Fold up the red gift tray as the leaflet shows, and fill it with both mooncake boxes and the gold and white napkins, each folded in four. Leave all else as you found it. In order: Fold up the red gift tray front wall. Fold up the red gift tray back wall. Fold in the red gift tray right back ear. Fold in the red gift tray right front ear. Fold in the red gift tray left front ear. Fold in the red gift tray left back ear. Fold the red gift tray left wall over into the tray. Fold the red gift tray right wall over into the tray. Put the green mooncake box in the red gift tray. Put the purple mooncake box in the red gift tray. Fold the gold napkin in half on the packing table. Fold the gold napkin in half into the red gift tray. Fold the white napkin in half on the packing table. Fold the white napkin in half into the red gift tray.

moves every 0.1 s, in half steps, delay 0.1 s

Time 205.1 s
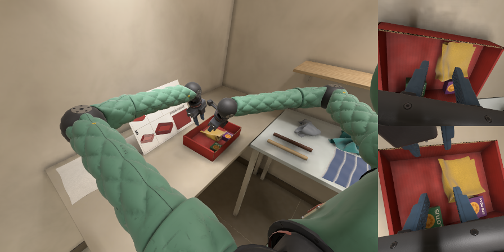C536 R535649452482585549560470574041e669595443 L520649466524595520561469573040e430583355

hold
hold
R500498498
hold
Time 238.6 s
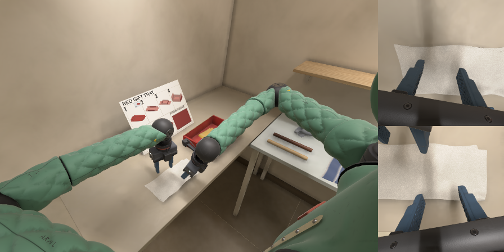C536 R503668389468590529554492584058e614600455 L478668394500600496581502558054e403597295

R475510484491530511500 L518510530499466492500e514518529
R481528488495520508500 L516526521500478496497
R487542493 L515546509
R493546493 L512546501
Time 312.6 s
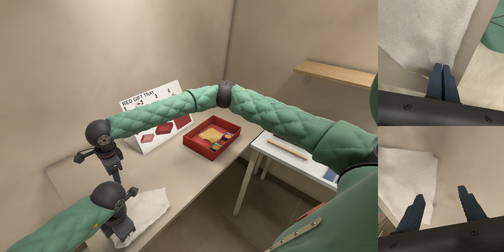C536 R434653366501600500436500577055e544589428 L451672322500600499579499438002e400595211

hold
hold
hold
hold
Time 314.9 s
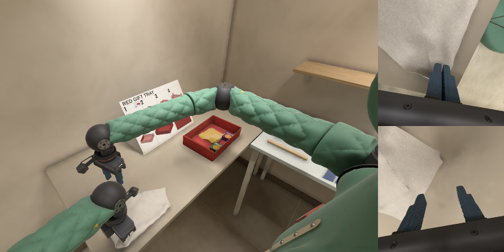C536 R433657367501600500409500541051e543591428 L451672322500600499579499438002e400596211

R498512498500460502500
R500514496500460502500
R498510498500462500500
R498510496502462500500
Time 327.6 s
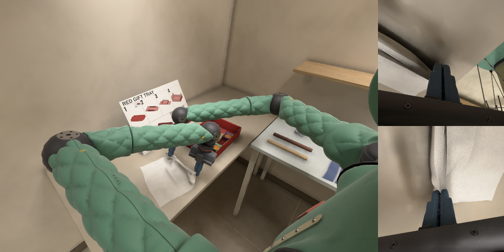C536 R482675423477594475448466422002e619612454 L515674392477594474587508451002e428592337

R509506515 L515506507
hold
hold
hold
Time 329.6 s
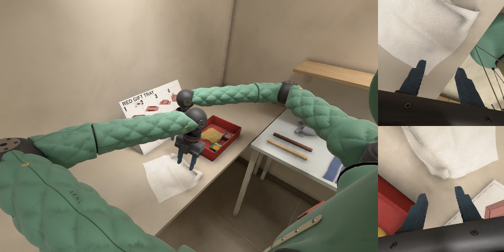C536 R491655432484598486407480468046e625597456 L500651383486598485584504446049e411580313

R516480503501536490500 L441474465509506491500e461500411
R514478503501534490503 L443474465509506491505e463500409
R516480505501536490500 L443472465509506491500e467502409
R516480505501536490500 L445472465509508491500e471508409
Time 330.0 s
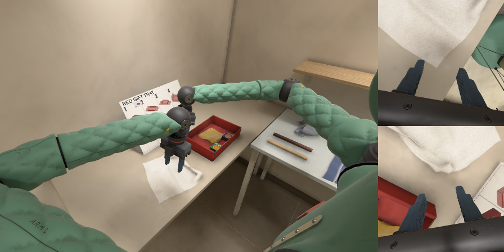C536 R494652433487599490401487493049e626594456 L488646377492599492582502442054e403579294

R516480505499536490500 L443474465509508491500e475508408
R514480503499534490500 L448478468507506491500e481508416
R510484503500522494500 L466482479
R506492500500508498504 L487488491502500498505
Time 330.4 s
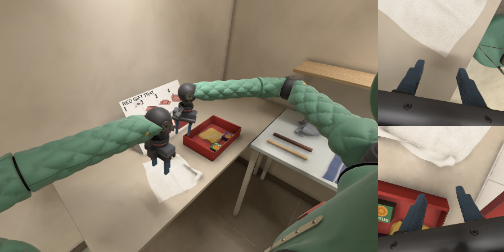C536 R497648435492599492402494518049e627591456 L476642370499600498579500438054e397580275

hold
R502498500500500500497 L504498500500500500500
L504498500500500500497
L502498498
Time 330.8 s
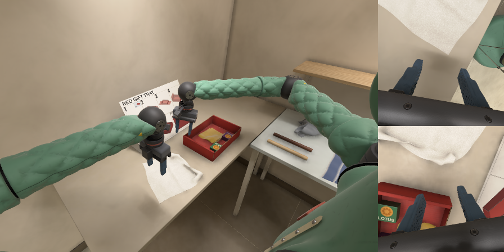C536 R497648435493599493403495522051e627590456 L474641369500600499579500438059e397579271

hold
hold
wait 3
R500498498
hold
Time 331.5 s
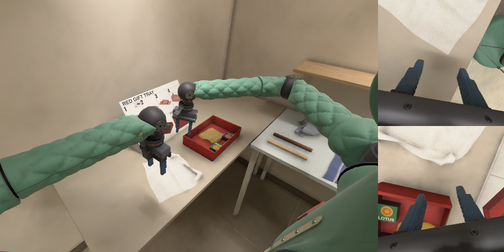C536 R497647435493599493403495522050e627590456 L475641369500600499579500438056e397579271

R500498498
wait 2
R485504487502492498500 L504510498500488500500
R466508473504484498504 L506524497500474500503
R453512466504478496500e426506496 L508532497500466500500
R454512468506480497497e430500496 L508530497500464500500
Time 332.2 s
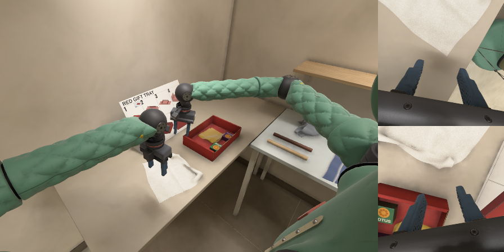C536 R494649432494600494401495516054e622591456 L475643369500600499584500446056e397581272

R457512466506480498500e432502494 L510528497500464500496e499522510
R459512466504480498500 L510530495500466500495e501520510
R456506468504478498500 L510524497500466500500
R460516469504478496500 L510534495500466500500
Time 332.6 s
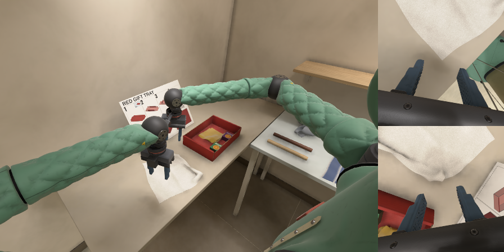C536 R484651426497600496400497502051e609590455 L477649369500600499595499468054e397584273

R460520471504480498500 L508532497500466500500
R460520473504480498500 L508528499500466500500
R462524475504478498500 L510528499500466500500
R464524477504478500500 L510530497502466502500
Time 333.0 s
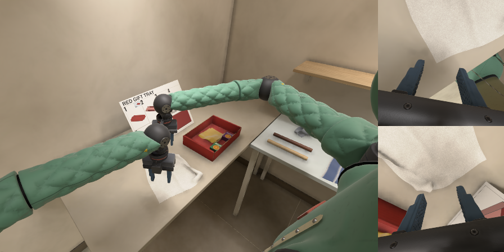C536 R475656420499600499401499487051e598592453 L478657368501600499600499492054e397588274

R465528481502480500500 L510530497500466502500
R467530481500480500500 L512530497500466500503e503518512
R467534485500478500500e457520486 L512528499500466500500
R465538483500478502500 L510528499500464500500
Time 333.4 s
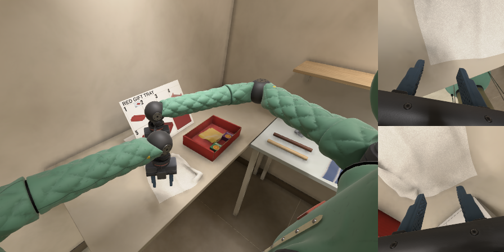C536 R467662416500600500404500472051e589595451 L480663368501600499599500517054e397592275

R465534487500480502500 L510526497500466500497
R469542485500480500500 L510532497500468500500
R481550490 L506544498500480500500
R495556494502494502500 L502556500500492500500
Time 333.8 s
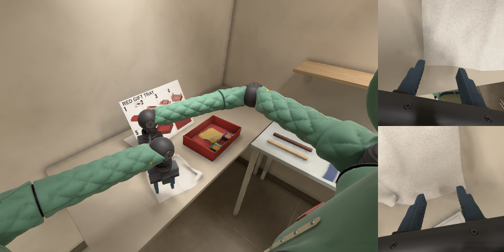C536 R460671413500600500409500458051e581599448 L481670368501600499592499540053e397596276

R502550500 L502550498
R504532500 L504530500
R504512498 L502514500
hold
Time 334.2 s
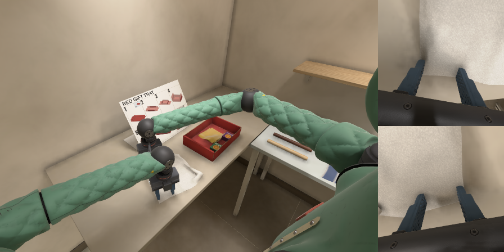C536 R459681413500600501411500455051e579604447 L482680368501600499590499543053e398602277

hold
R502498500498500500493 L502498498500500500490
L502498498500500500490
hold
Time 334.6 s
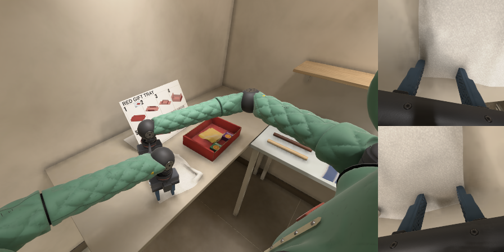C536 R459681412500600501411500455047e579605447 L482681367501600499590499543051e398602277

R502498498 L502498500
R502498498500500500492 L502498500500500500494
hold
hold
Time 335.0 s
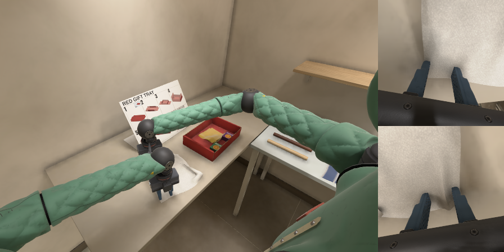C536 R459681412500600500411500455036e579605447 L481681367501600499590499543037e398602276

hold
R502498500500500500493 L504498500500500500492
hold
hold
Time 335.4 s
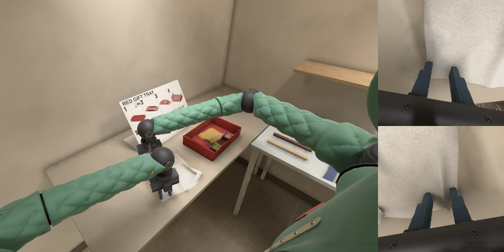C536 R459681413500600500411500455029e579605447 L482681368501600499590499543029e398602276

hold
R502498498500500500492 L502498498500500502492
hold
hold
L502498500
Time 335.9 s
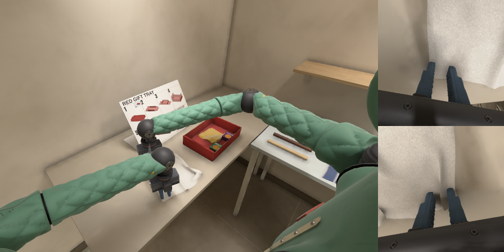C536 R459681412500600500411500455021e579605447 L482681367500600499590500543021e398602277

R502498500500500502493 L502498500500500500493
hold
hold
hold
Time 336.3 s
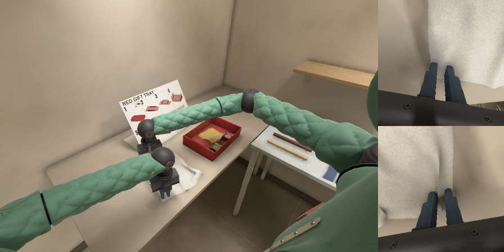C536 R459681412499600500411499455014e579605447 L481681368501600499590500543014e398602277

R504498500500500500494 L502498500500500500494
hold
L502498498500500500503
hold
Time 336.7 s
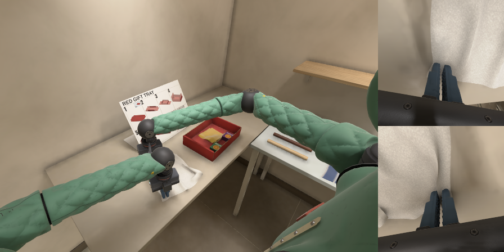C536 R459681413499600500411499455007e580605447 L481681368501600499590500543006e398602277

R502498498502500500495 L502498500500500500495
L504498500
R502498498500500500500
hold
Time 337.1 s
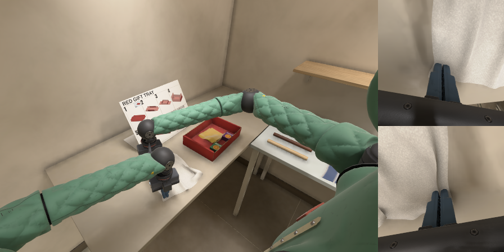C536 R459681412499600501411500455002e579605447 L482681368501600499590500543000e398602277

hold
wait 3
L502486500500500500514
L504476500500500500540e502488506
L519478512500500500540e506488527
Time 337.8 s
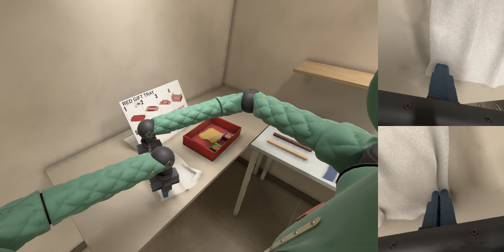C536 R459681412500600500411500455002e579605447 L481679368501600499590499543008e398602277

L534490521500500500533
L531504517
L515510507
L502514500
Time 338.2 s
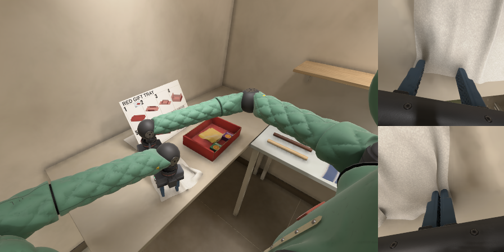C536 R459681412499600500411500455002e579605447 L486678371501600499590500543052e399601282

L502512498
L502508498
hold
hold
L504500500500500500490
